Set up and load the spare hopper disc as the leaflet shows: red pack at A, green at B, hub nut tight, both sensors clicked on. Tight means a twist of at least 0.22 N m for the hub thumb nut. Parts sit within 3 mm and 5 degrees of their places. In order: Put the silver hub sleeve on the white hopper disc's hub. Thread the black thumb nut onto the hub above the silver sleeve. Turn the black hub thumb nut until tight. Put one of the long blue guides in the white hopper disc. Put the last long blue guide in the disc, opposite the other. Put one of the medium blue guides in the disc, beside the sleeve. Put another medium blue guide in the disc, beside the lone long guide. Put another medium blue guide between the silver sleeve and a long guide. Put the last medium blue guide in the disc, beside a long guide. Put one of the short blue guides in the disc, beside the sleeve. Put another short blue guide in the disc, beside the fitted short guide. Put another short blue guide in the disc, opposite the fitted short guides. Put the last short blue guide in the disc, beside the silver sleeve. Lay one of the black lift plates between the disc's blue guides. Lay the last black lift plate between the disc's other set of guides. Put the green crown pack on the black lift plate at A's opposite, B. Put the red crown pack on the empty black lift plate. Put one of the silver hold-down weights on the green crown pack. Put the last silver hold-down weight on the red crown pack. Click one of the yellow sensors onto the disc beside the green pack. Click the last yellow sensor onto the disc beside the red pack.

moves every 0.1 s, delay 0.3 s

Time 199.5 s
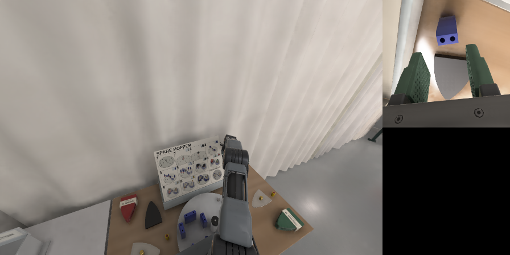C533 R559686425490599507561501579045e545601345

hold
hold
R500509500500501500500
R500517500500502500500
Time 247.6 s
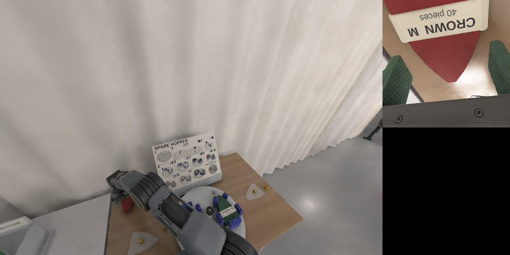C533 R400698356500600500595500531092e462606315

hold
R500508500
R500516501
R500520501
R500518500
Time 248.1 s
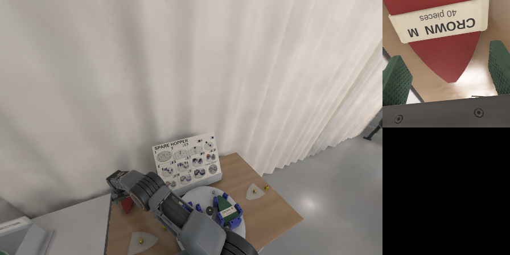C533 R400698356500600500595500531092e462606315

R500515500
R500511500
R500506500
hold
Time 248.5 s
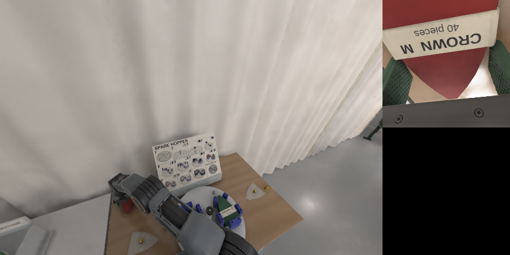C533 R400706356500600500595500531092e461612315

hold
R500500500500501500478
hold
hold
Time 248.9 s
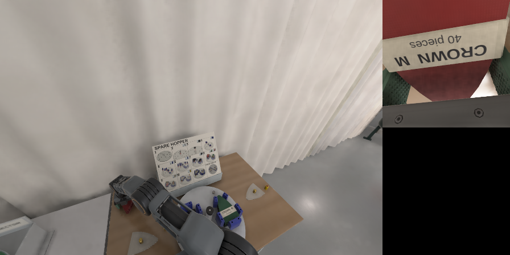C533 R400709356500600500595500531092e461615316

hold
hold
hold
R500498500
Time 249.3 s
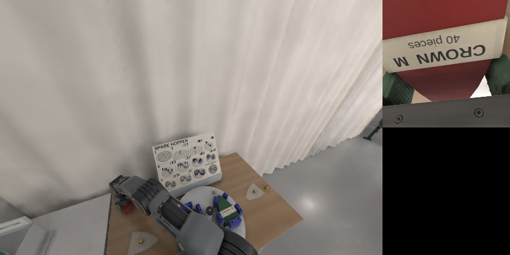C533 R400709356500600500595500531079e461615315

R501488500
R502476500
R504464501500499500500
R507456501
R514451499
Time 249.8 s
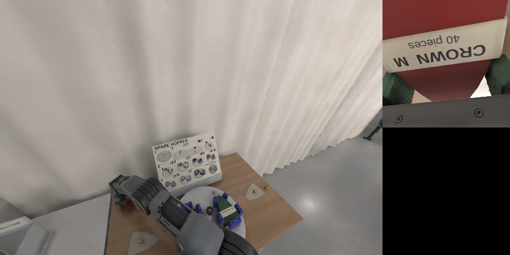C533 R400707356500600500595500531079e461613315

R523453496500499499500
R532457493
R539464490500499500500
R544474487500499500500
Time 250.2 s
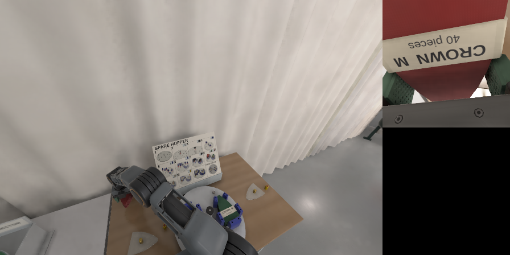C533 R404689356500600500595500531079e464596314

R548482485500499499500
R549487484500499499500
R550491484499499499500
R551495484499499499500
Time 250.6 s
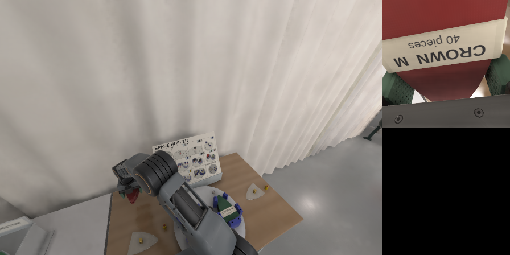C533 R420673352499600500594501533079e475574310

R552498486500499499500
R552500489500499500500
R553500493500499500500
R554501498500499499500
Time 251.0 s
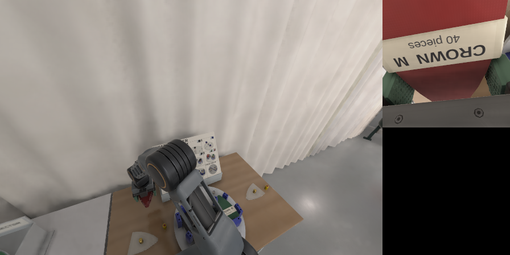C533 R442669345500600500594500535079e488560304

R554502503500499499500
R550503509
R545504512500499499500
R536506513
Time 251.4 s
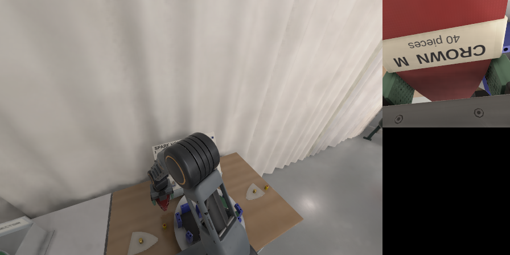C533 R466669341500600500593500536079e500553301

R527509512500499500500
R516511509
R508510505
R502506502
